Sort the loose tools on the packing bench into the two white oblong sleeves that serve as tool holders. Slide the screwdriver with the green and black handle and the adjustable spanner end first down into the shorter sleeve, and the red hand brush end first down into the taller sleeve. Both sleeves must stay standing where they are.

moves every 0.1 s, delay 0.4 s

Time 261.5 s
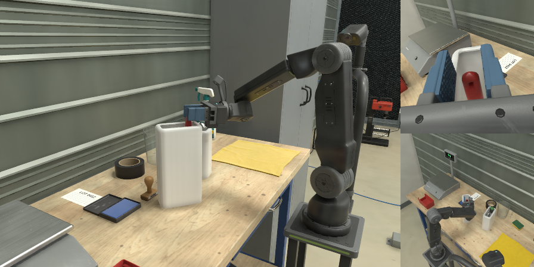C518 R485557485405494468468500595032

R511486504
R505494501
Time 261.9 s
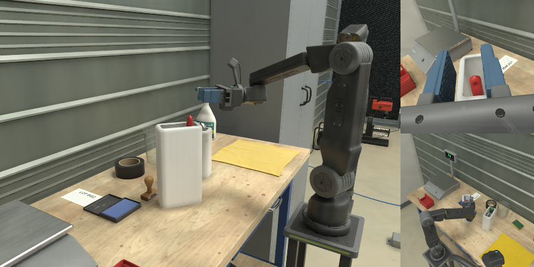C518 R497544489405494468468500595032

hold
hold
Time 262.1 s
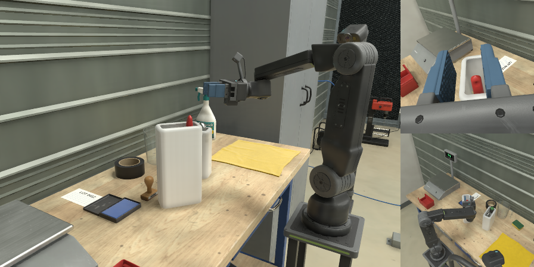C518 R500540490405494468468500595032

hold
hold
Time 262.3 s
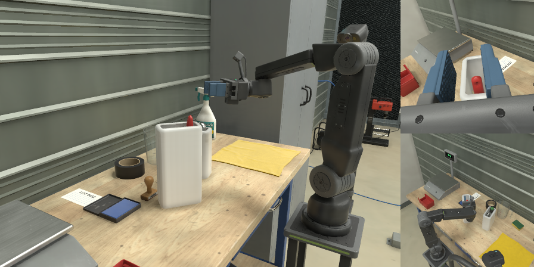C518 R500540490405494468468500595032

hold
hold
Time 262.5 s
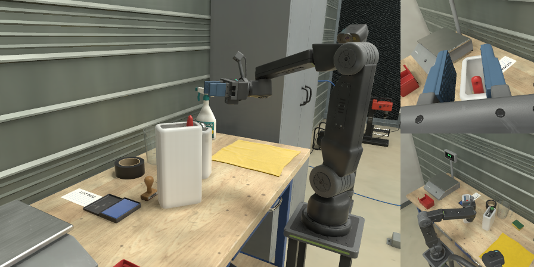C518 R500540490405494468468500595032

hold
hold
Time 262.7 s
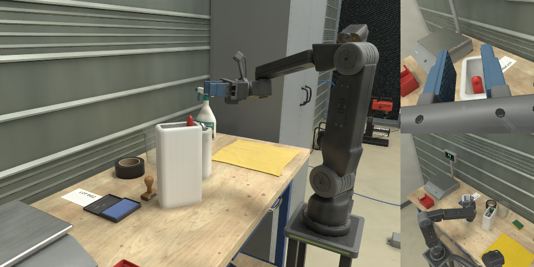C518 R500540490405494468468500595032

hold
hold
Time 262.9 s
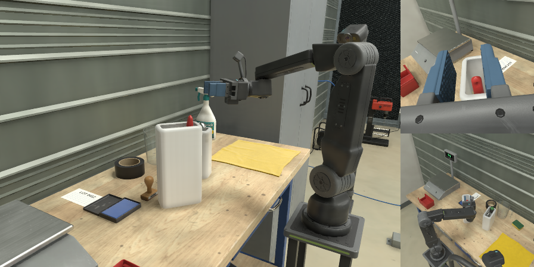C518 R500540490405494468468500595032

done
